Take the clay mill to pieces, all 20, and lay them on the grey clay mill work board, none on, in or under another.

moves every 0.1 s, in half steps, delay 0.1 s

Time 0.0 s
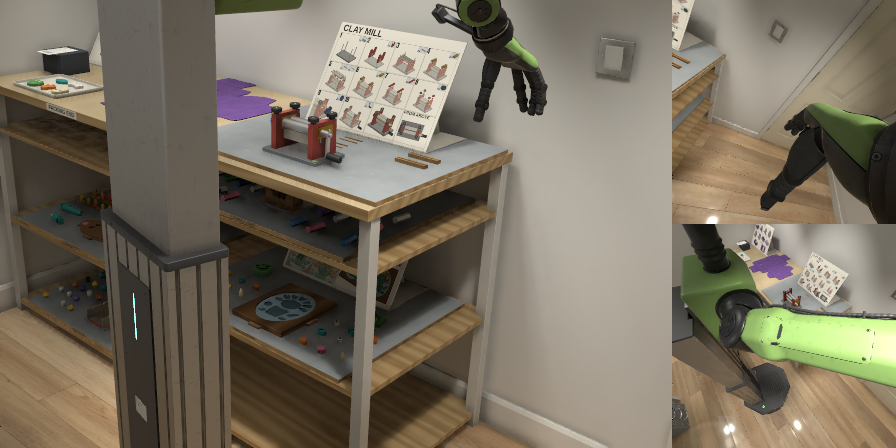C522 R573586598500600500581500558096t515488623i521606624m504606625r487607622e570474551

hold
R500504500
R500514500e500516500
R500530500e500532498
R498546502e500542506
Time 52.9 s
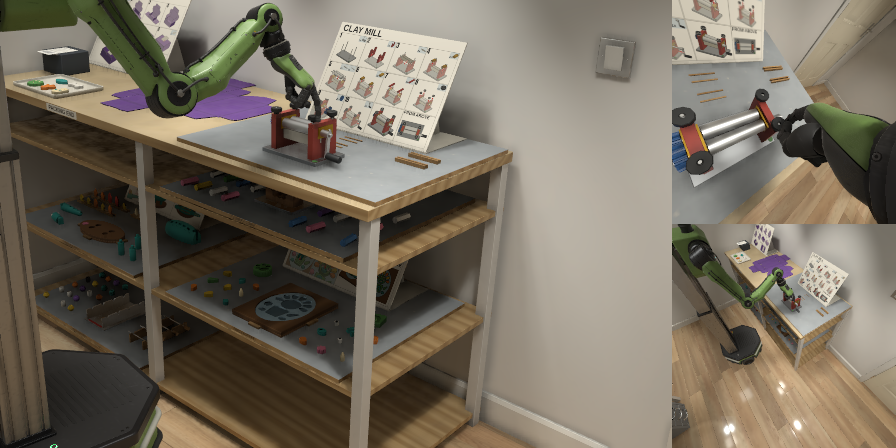C522 R478625731479598504596521483000t533578594i527613620m505540564r490537559e416606688

R487500521500484500500i502495502
R477500515500486500500i501495502
R472500507500490500500i500494502
R472502495i498493503
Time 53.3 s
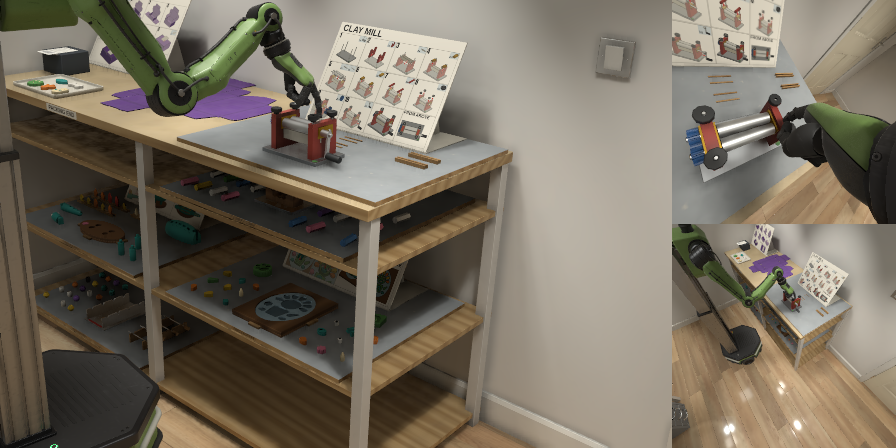C522 R477625735480598502598521493000t533578594i532614620m505540564r490537559e415607691

R473500487500502502500i497494502
R481500481500510502500
R491500478500514500500i497500500
R503500480500516500500i498502500
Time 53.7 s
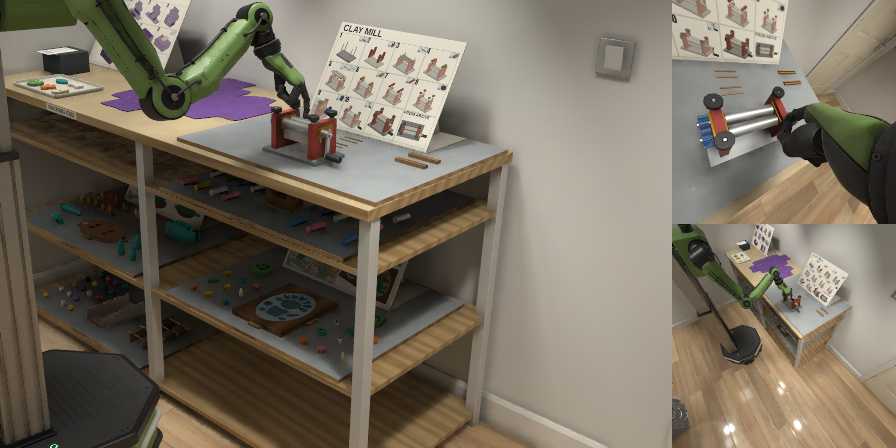C522 R472625733479598502598521492000t533578594i530605622m505540564r490537559e412609688

R511500481500516500500i499503499
R518500489500514500500
R522500493500510500500i501504499
R516500497i501502500
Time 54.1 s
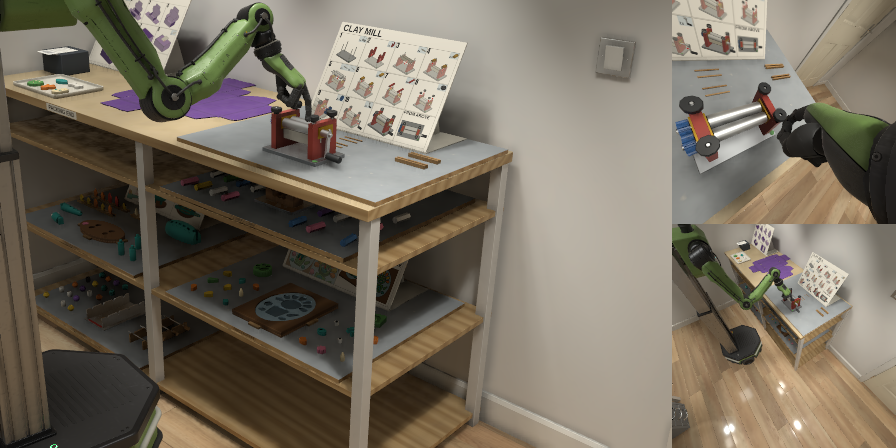C522 R474625729480598504596521482000t533578594i528607622m505540564r490537559e413608686

Ri501502500
hold
Ri501501499
Ri501500499
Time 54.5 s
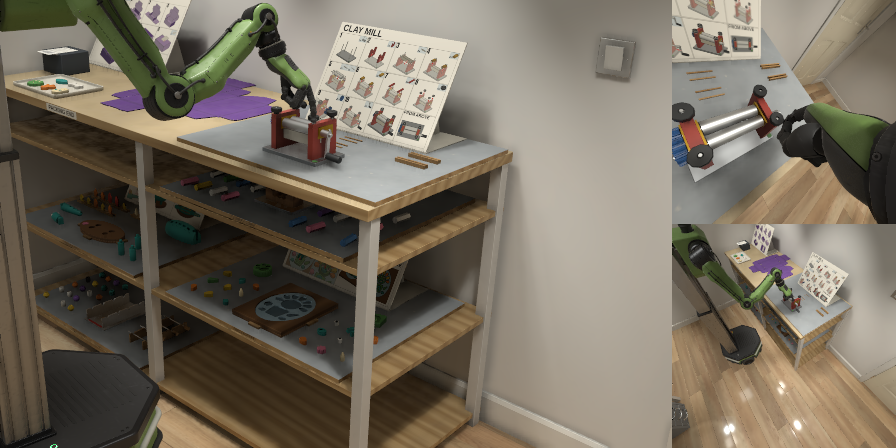C522 R476625729480598505596521480000t533578594i528610622m505540564r490537559e415607686

Ri501501499
Ri501500500
R500500502i500499500
R508500506500498500500
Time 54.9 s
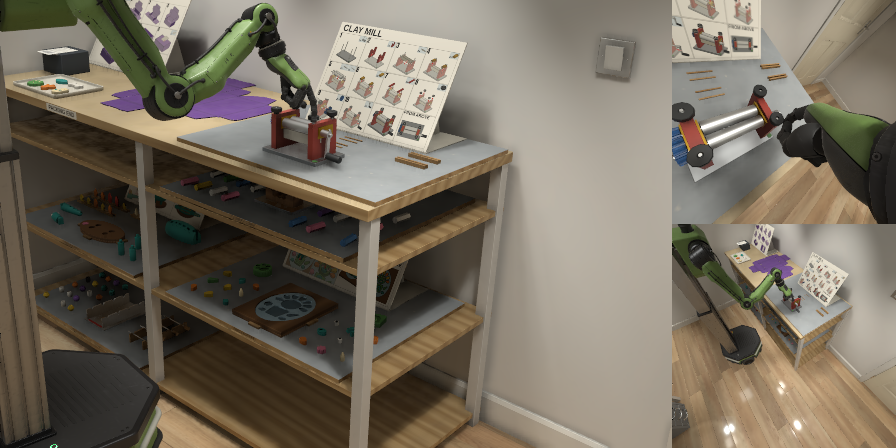C522 R476625729480598505596521480000t533578594i529611621m505540564r490537559e415607686

R517500511500496500500
R515500517500490502500i501499501
R509500522500486500500i502499501
R499500524500484500500
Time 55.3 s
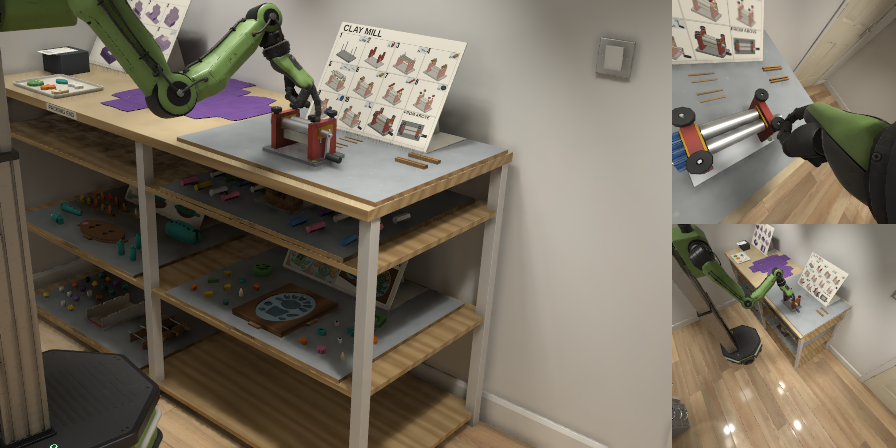C522 R478625731479598504596521482000t533578594i528612620m505540564r490537559e416606688

R487500523500486500500i502495502
R477500515500488500500i500494503
R472502507500490500500i498493503
R472502495i497493503
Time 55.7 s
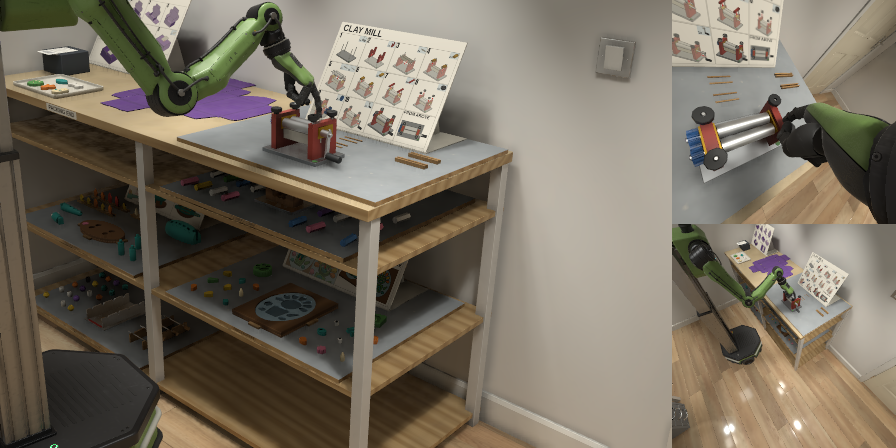C522 R477624735480598502598520492000t533578594i532614620m505540564r490537559e415607691

R475502487500502502500i497494502
R483502481500508502500i497498501
R491502478500512502500i497499500
R501500478500514500500i497500500
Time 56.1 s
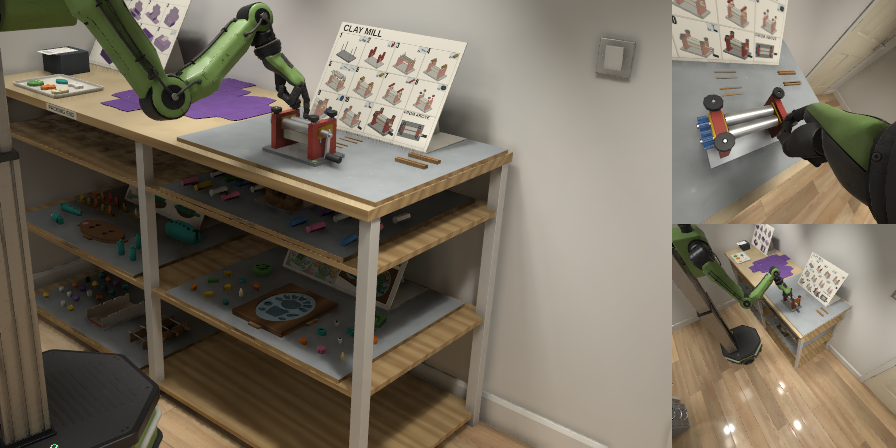C522 R472625733479598502598521493000t533578594i530605623m505540564r490537559e412608689

R509500480500516500500i499503499
R515500487500514502500
R522498495500510502500i502505498
R524498503500504500500
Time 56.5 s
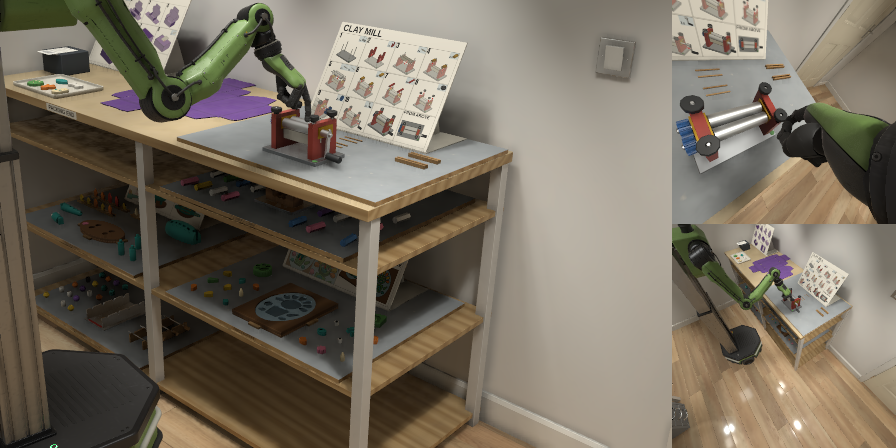C522 R474625730479598504596521482000t533578594i527607623m505540564r490537559e413608686

R522500509500498500500
R517500515500492500500
R509500522500488500500
R497500524500484500500i502498501
